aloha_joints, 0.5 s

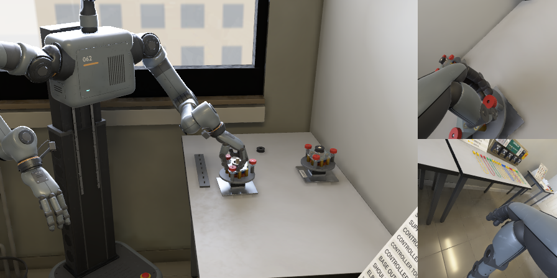R joints -13 117 -36 124 5 -14 104, 443 -406 158, 0 0 -100, 100 0 0, 96, tips 17 -13 122, 29 106 123, 6 107 125, -18 107 121. L joints 12 32 -33 109 -2 -96 81, 539 243 115, -1 -1 -100, -72 -70 1, 25, tips 17 -26 123, 25 -68 124, 6 -69 124, -13 -40 67. Torso joints 739. Base. Camera 1541 -894 883, -64 65 -40, 71 71 1
[0.218, 0.556, -0.571, 1.909, -0.040, -1.668, 1.417, 0.27, 0.017, -0.026, 0.123, 0.025, -0.068, 0.124, 0.006, -0.069, 0.124, -0.013, -0.040, 0.067, -0.219, 2.042, -0.622, 2.159, 0.085, -0.245, 1.821, 1.00, 0.017, -0.013, 0.122, 0.029, 0.106, 0.123, 0.006, 0.107, 0.125, -0.018, 0.107, 0.121, 0.739, 0.000, 0.000, 0.000]

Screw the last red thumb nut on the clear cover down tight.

[0.248, 0.509, -0.578, 1.865, -0.085, -1.750, 1.490, 0.22, 0.017, -0.028, 0.123, 0.025, -0.065, 0.125, 0.006, -0.066, 0.124, -0.013, -0.040, 0.067, -0.218, 2.042, -0.623, 2.159, 0.084, -0.244, 1.821, 1.00, 0.017, -0.013, 0.122, 0.029, 0.106, 0.124, 0.006, 0.107, 0.125, -0.018, 0.107, 0.121, 0.739, 0.000, 0.000, 0.000]
